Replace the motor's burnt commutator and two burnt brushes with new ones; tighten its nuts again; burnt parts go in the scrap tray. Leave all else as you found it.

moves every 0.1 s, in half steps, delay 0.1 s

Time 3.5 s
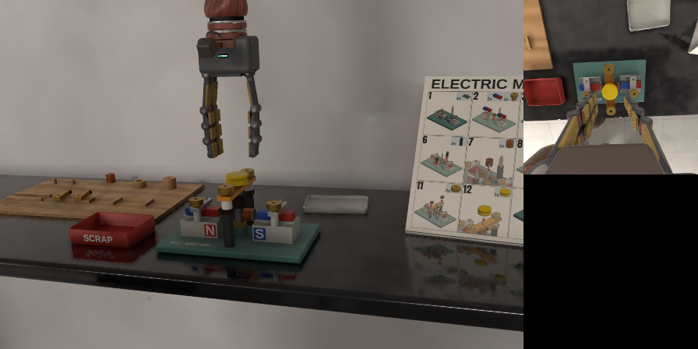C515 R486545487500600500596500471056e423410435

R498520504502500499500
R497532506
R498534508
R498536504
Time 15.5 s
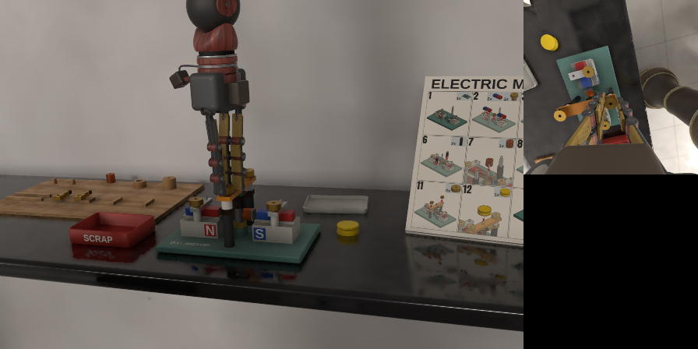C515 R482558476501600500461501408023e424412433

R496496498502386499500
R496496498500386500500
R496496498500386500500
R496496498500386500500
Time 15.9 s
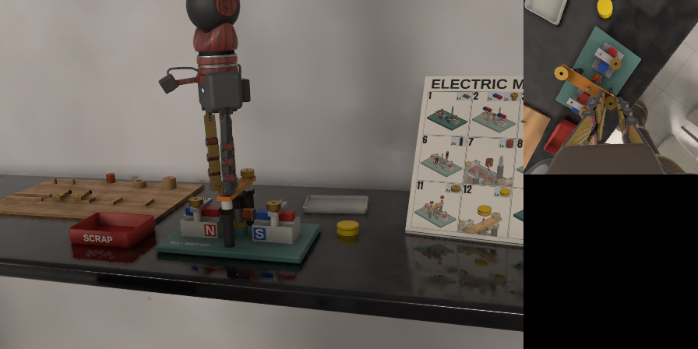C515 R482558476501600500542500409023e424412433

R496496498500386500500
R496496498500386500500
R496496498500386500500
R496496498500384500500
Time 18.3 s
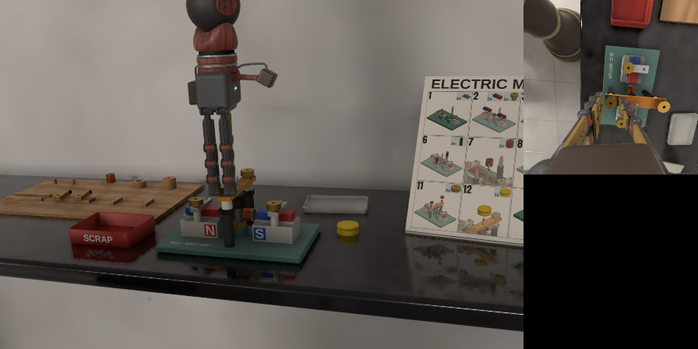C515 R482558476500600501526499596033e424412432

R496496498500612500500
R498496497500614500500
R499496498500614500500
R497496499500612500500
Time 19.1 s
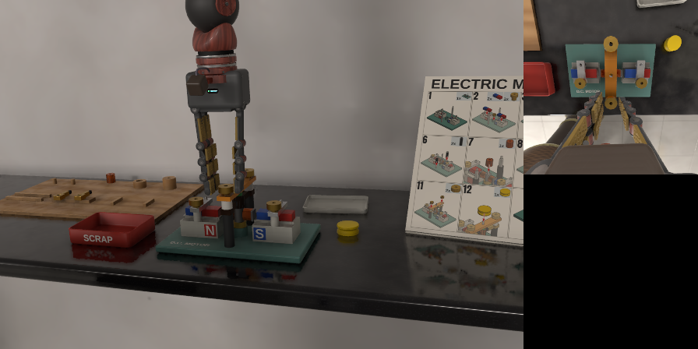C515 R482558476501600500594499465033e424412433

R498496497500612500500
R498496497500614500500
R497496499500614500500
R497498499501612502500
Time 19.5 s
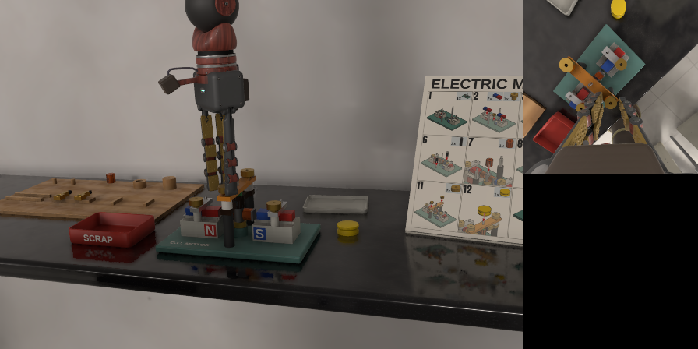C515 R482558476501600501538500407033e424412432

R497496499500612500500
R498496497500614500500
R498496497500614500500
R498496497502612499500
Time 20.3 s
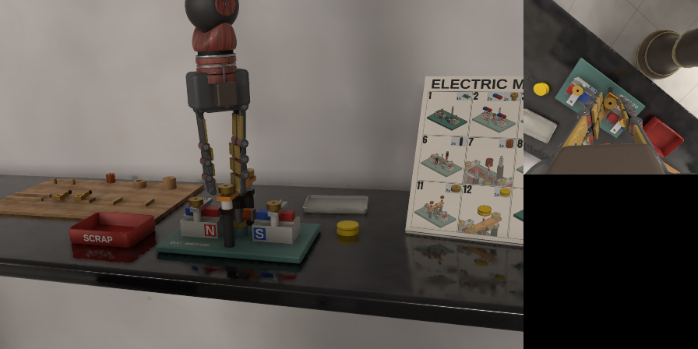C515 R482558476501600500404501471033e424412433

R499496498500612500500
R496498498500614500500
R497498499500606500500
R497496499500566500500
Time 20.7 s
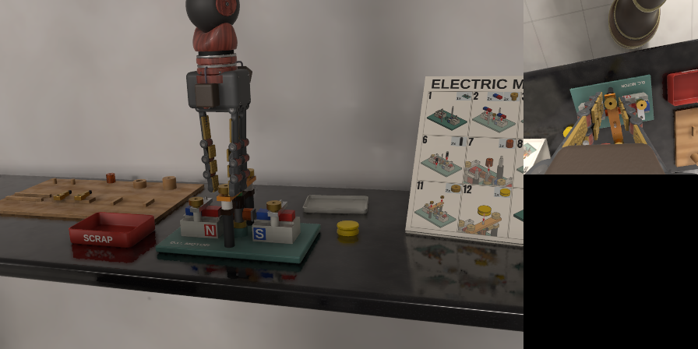C515 R482558476501600500414500550033e424412432

R499494498502526499500
R498496497
hold
R498496497500498500487
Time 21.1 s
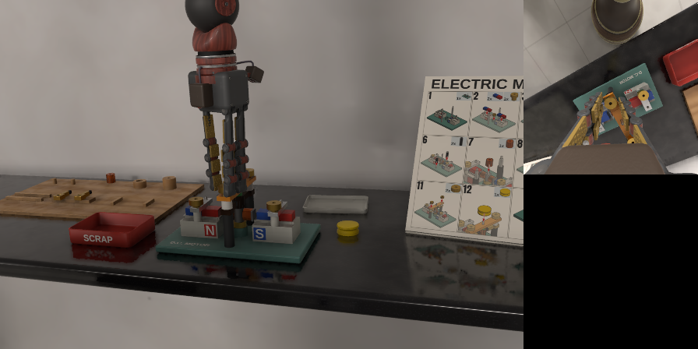C515 R482558476501600501426500567033e424412432

hold
R499496498500496500500
R497498499500490500500
R497496499500478500500
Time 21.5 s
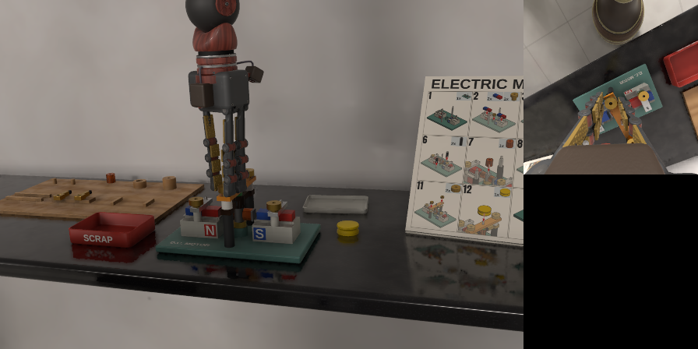C515 R482558476501600501424500565028e424412432

R496496498500446500500
R498496497500412500500
R499496498500394500496
R497496499499390498500
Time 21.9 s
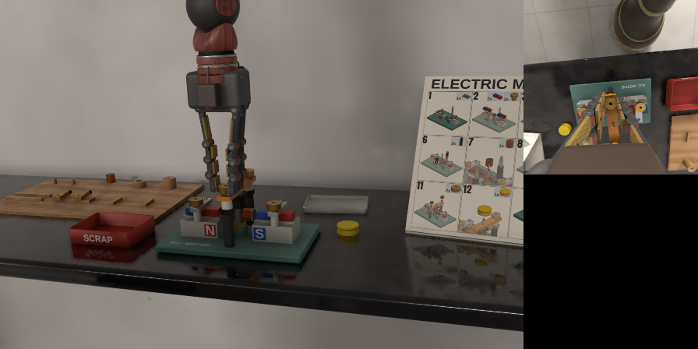C515 R482558476500600500403500524023e424412432

R497496499501388497500
R497496499500386500500
R497496499500386500500
R497496499500386500500
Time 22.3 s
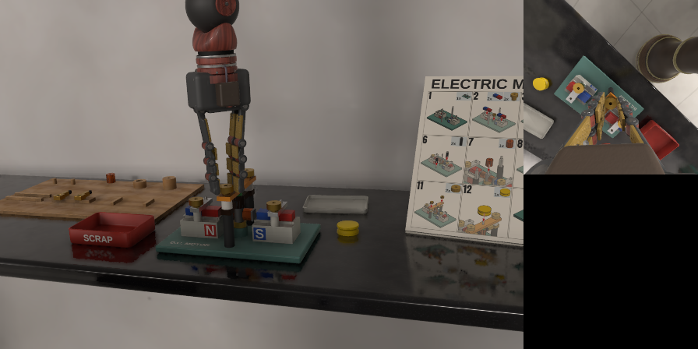C515 R482558476501600500417501445023e424412433

R497496499500386500500
R497496499500388500500
R496496498500388500500
R496496498500386500500
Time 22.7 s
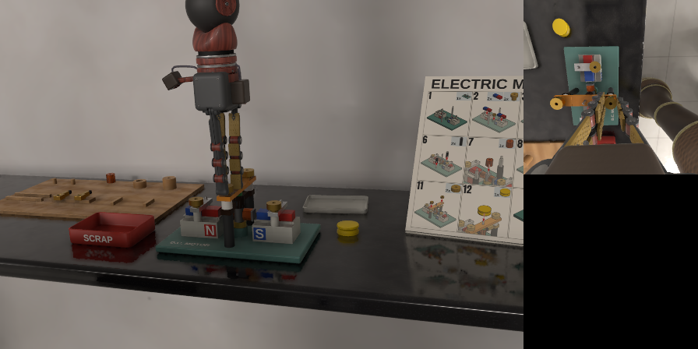C515 R482558476501600500484501401023e424412433

R496496498500386500500
R496496498500386500500
R496496498500386500500
R496496498500388500500
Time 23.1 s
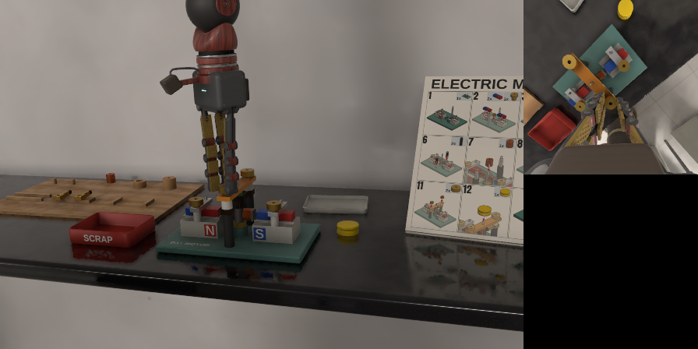C515 R482558476501600501563500422023e424412432

R496496498500388500500
R496496498499386498500
R496496498499386498500
R496496498500386500500
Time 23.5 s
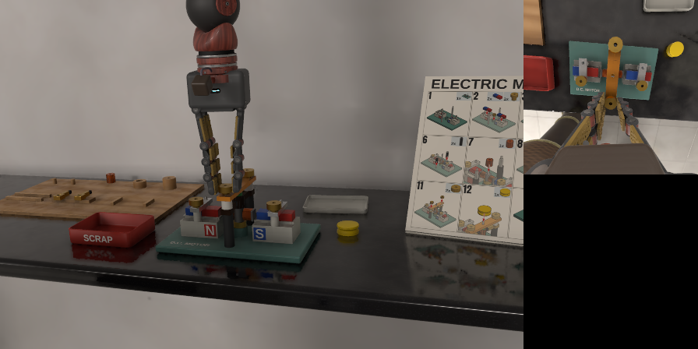C515 R482558476501600501600499494023e424412432

R496496498500386500500
R496496498500386500500
R496496498499388498500
R498496497499388498500
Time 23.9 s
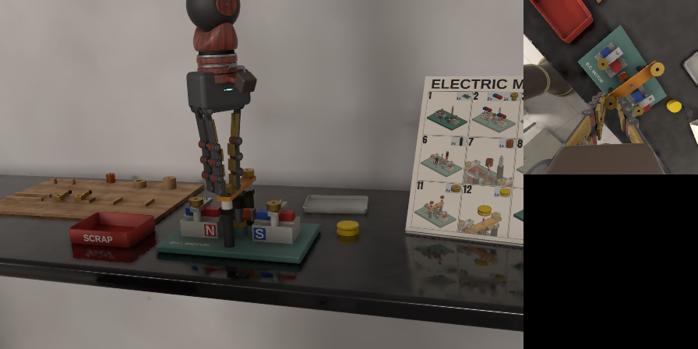C515 R482558476500600501572499570023e424412432

R498496497500386500500
R498496497500386500500
R498496497500386500500
R498496497500394500500
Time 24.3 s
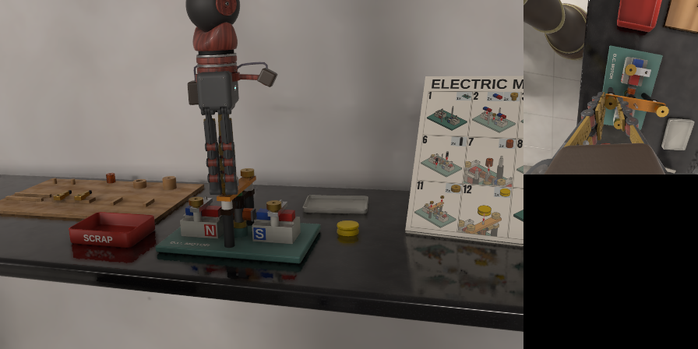C515 R482558476500600501497499600023e424412432

R498496497500434500500
R499496498499474498500
hold
R499496498502500499500
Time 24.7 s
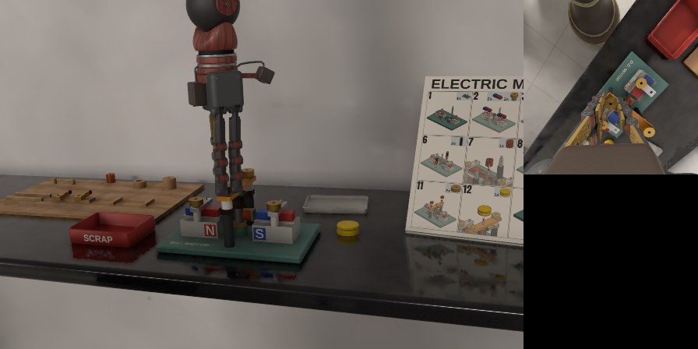C515 R482558476501600500458500591023e424412432

hold
hold
R499496498500508500514
R499496498500522500510
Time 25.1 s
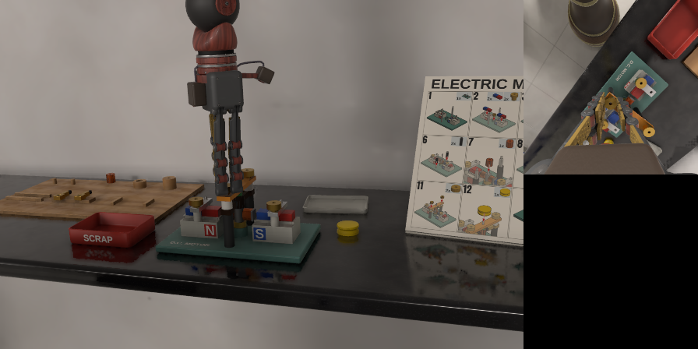C515 R482558476501600501458500591023e424412432

R499496498500556500500
R499496498500590500500
R498496497500608500500
R496496498500612500500
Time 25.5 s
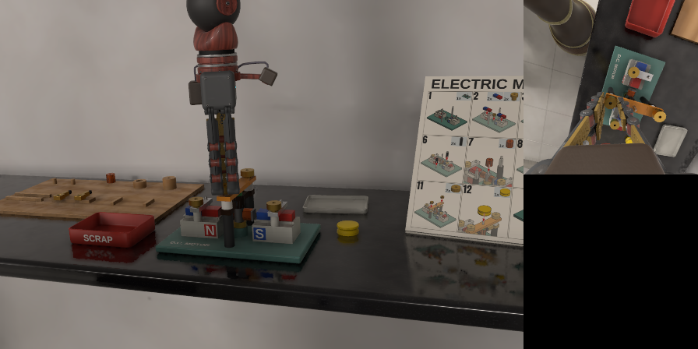C515 R482557476500600501505499600029e424412432

R496496498500614500500
R496496498500614500500
R496498498500612500500
R499498498500612500500
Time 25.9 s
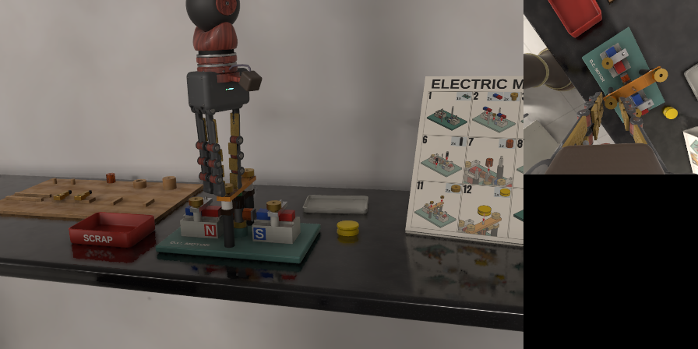C515 R482557476500600501577499563034e424412432

R499496498500614500500
R498496497500614500500
R496496498500614500500
R496496498500614500500
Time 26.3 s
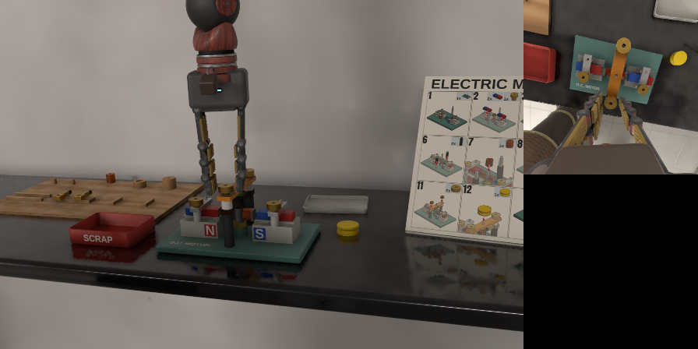C515 R482558476501600500599499486034e424412432

R499496498502612499500
R499496498502612499500
R498496497501614502500
R496496498501614502500
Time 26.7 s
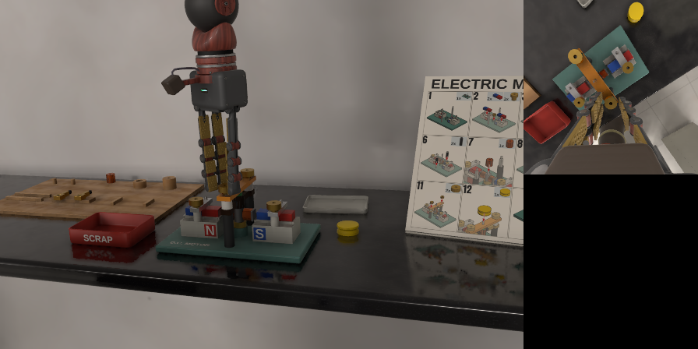C515 R482558476501600501556500417034e424412432

R497496499500612500500
R497496499500612500500
R498496497500614500500
R498498497500614500500
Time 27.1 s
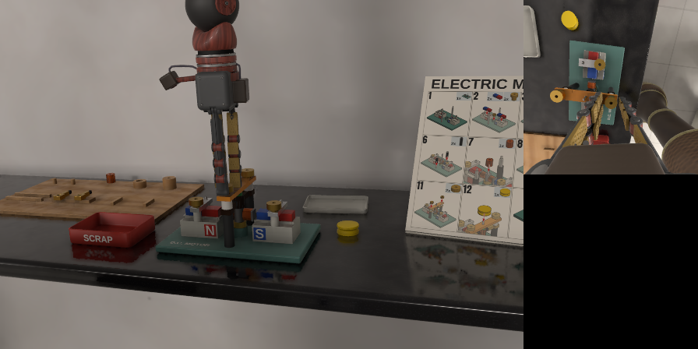C515 R482558476501600500477501403034e424412432

R498496497500614500500
R497496499502614499500
R497496499502612499500
R496496498500612500500
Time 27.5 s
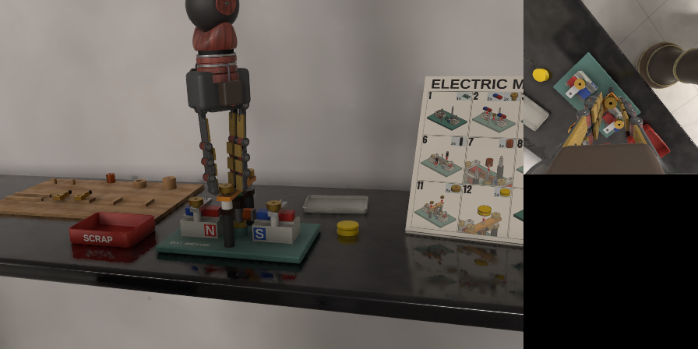C515 R482558476501600500412501452034e424412432

R498496497501614502500
R499496498502614499500
R499498498500612500500
R496496498500606500500
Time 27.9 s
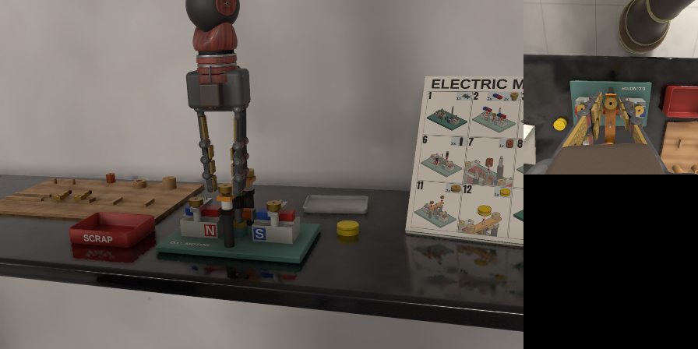C515 R482558476501600501405501532034e424412432

R496496498500568500500
hold
hold
hold
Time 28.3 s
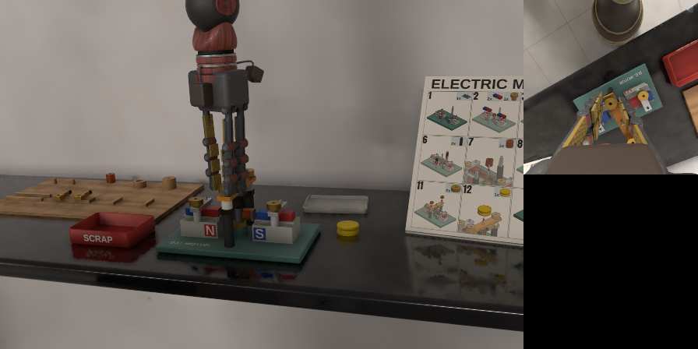C515 R482558476501600500425500567034e424412432

R499496498500498500487
R499496498500496500500
R499496498502490499500
R496496498502480499500
R496496498500448500500
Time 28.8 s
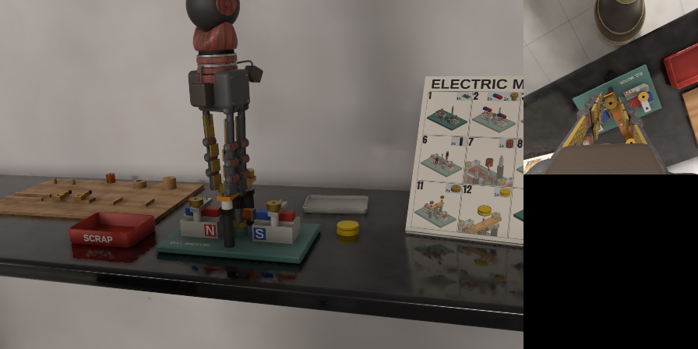C515 R482558476501600501422500562033e424412432

R498496497500414500500
R499496498500394500500
R497496499500388500500
R497496499500386500496
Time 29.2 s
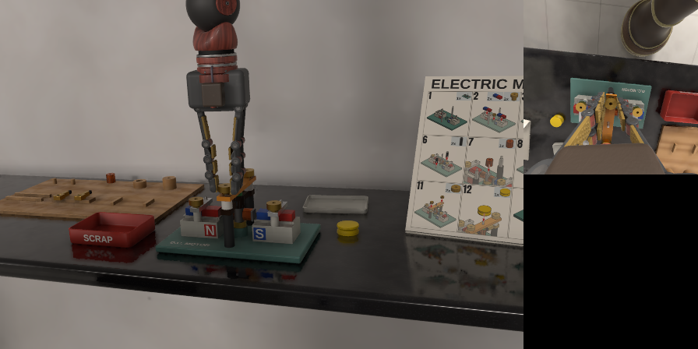C515 R482557476501600500400501504024e424412432

R497496499500386500500
R497496499500386500500
R497496499502386499500
R495496499502388499500
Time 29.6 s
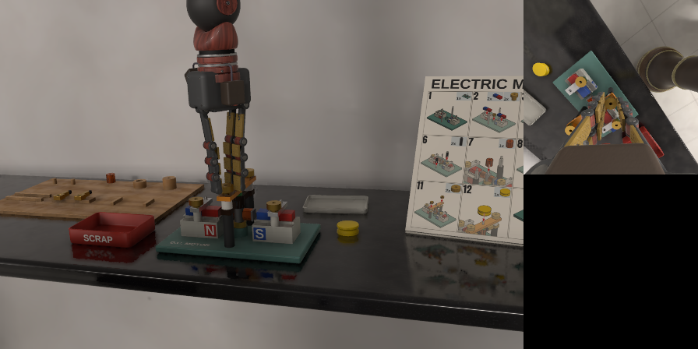C515 R482557476501600500430501429023e424412432

R495496499500388500500
R495496499500386500500
R495496499500386500500
R496496498500386500500
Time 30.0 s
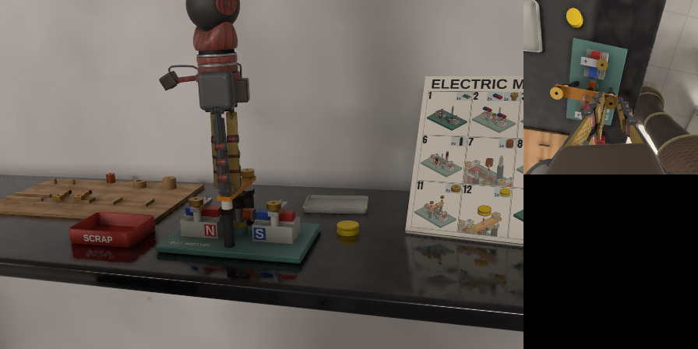C515 R482557476501600501505501400023e424412432

R496496498500386500500
R496496498500386500500
R496496498500388500500
R495496496500388500500
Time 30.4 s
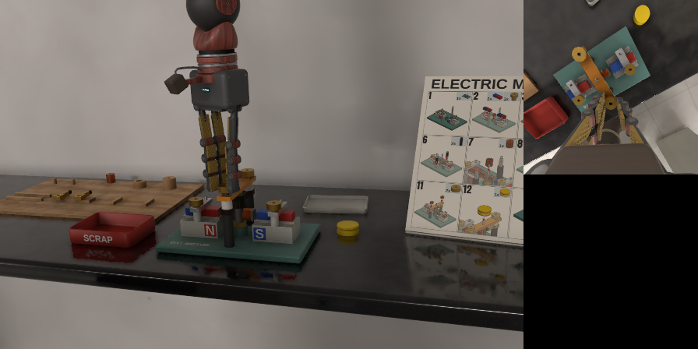C515 R482557476501600501577500437023e424412432

R495496496499386498500
R495496496499386498500
R496496498499386498500
R498496497500386500500
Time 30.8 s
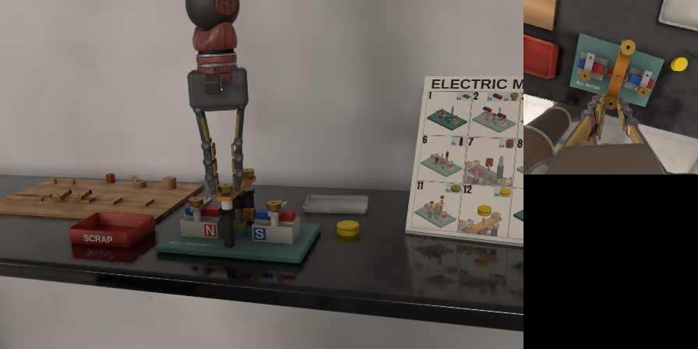C515 R482557476501600501599499514023e424412432

R498496497500386500500
R498496497499388498500
R498496497499388498500
R498496497499386498500
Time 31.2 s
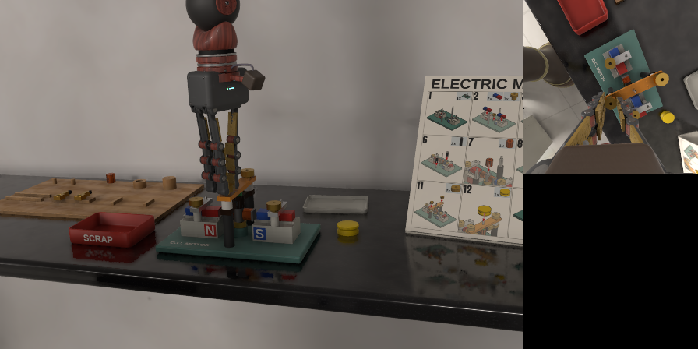C515 R482557476501600501557499582023e424412432

R498496497500386500500
R498496497500386500500
R499496498499394498500
R499496498501432497500
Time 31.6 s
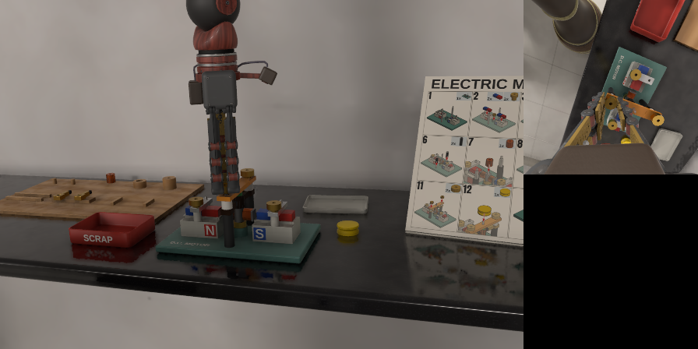C515 R482557476500600500477500597023e424412432

hold
R499496498500496500500
hold
hold
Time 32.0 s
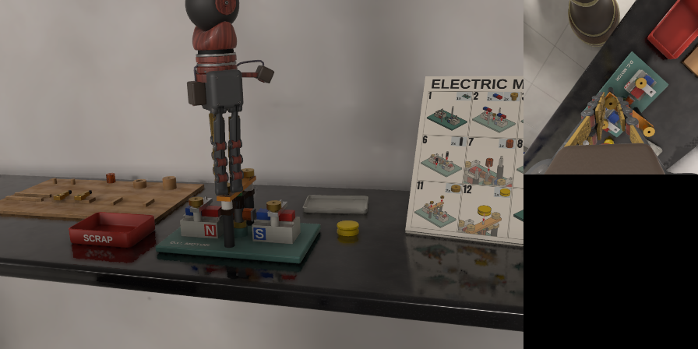C515 R482557476501600500458500591023e424412432

R499496498500508500514
R499496498500522500510
R499496498502556499500
R499496498502590499500
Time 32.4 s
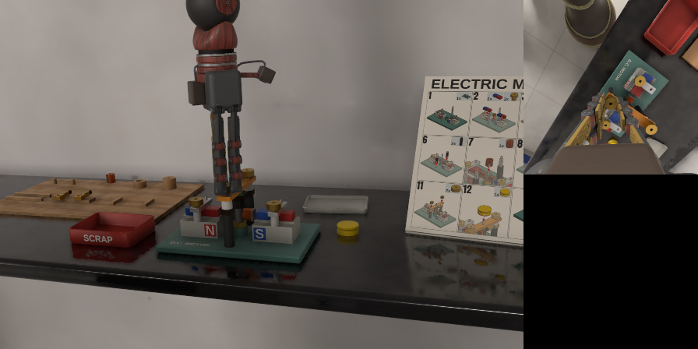C515 R482557476500600500469500595023e424412432

R499496498500608500500
R498498497500612500500
R496498498500614500500
R496496498500614500500
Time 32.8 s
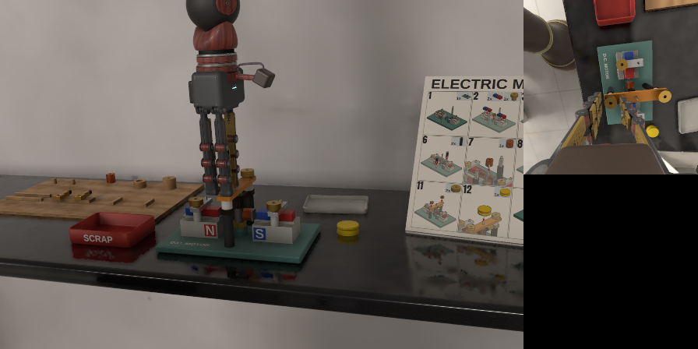C515 R482557476501600501545499589037e424412432

R496496498500614500500
R497496499500612500500
R497496499500612500500
R499496498502614499500
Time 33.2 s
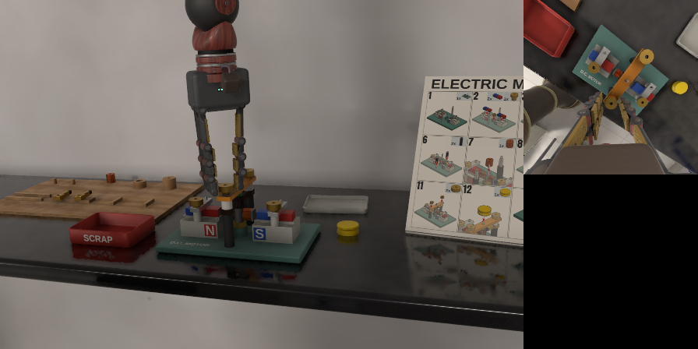C515 R482557476501600500596499527034e424412432

R498496497503614501500
R498496497501614502500
R498496497500612500500
R496498498500612500500
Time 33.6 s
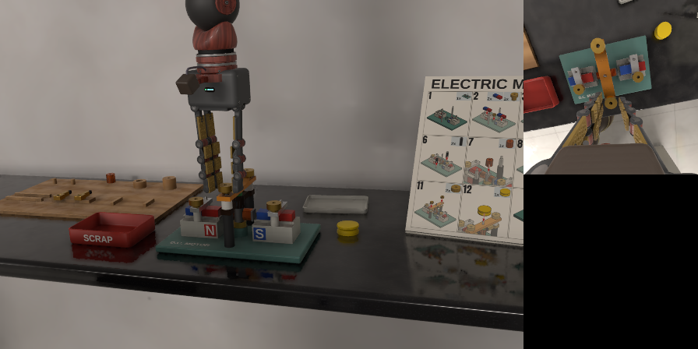C515 R482557476501600501585500447034e424412432

R496496498500614500500
R499496498501614502500
R499496498500612500500
R498498497500612500500
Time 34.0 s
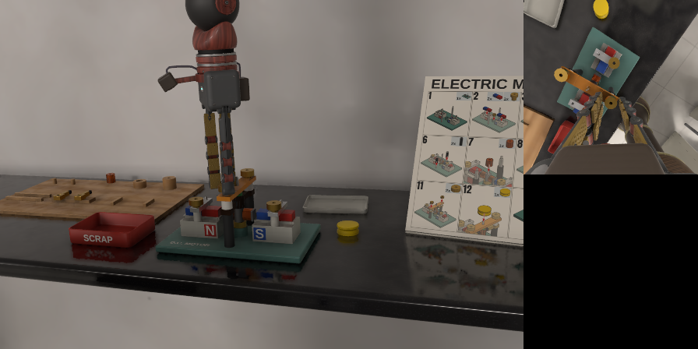C515 R482557476501600501518501402034e424412432

R496496498502614499500
R496496498502614499500
R497496499500612500500
R497496499501612502500
